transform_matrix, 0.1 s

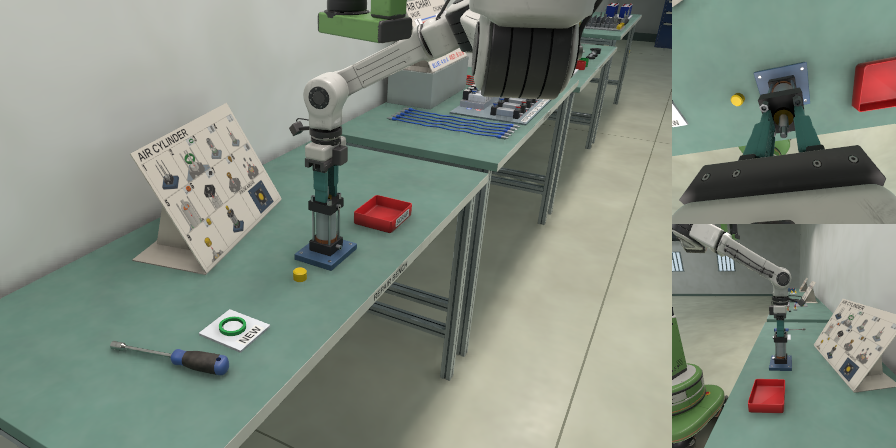R 834 -129 156, 0 0 -100, 28 -96 0, 30. Base. Camera -52 676 684, 65 -61 -45, -68 -73 1
matrix: 0.960 0.279 -0.001 0.834 0.279 -0.960 -0.004 -0.129 -0.002 0.003 -1.000 0.156; gripper: 0.030
base: 0.000 0.000 0.000

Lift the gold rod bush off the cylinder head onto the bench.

matrix: 0.960 0.279 0.000 0.835 0.279 -0.960 -0.004 -0.129 -0.001 0.004 -1.000 0.156; gripper: 0.000
